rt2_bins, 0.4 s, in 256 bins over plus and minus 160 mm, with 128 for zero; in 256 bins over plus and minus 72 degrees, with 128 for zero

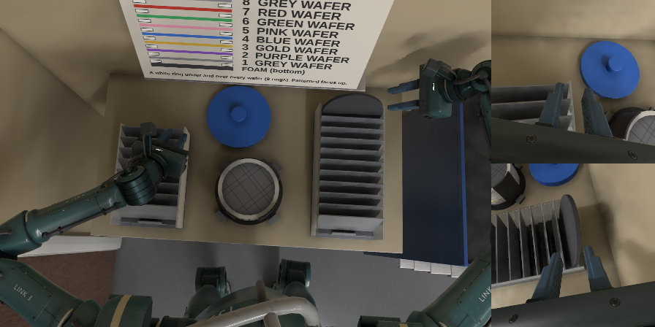R 574 -289 1016, 4 62 -78, 100 -1 4, 29. L 463 205 992, 65 -18 -74, -26 -97 1, 25. Base. Camera 239 29 1957, 17 1 -98, 6 -100 0

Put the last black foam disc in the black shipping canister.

0 133 135 118 128 137 128 199 128 128 128 128 128 128 197 128 128 128
